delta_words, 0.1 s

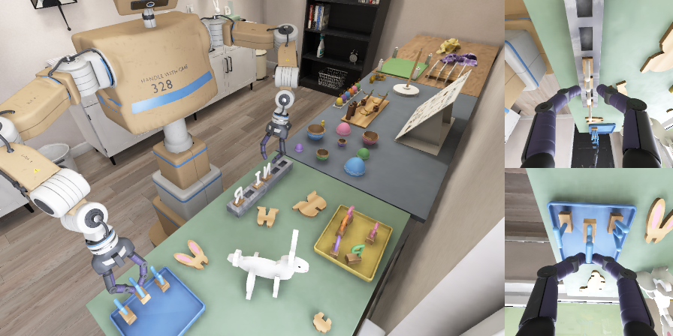R -315 663 303, 22 96 -19, 64 0 77, 6, tips 0 -12 146, 0 11 146. L 53 656 795, -22 94 -27, 77 0 -64, 24, tips 0 20 146, 0 -20 147. Base. Camera 1547, -2 66 75, 100 2 0

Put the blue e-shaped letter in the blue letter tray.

R right 1 down 11 away 1 tipaway 0 close 6t500505498i500493497 L right 0 tipaway 0t500501500i500500500 B500500500
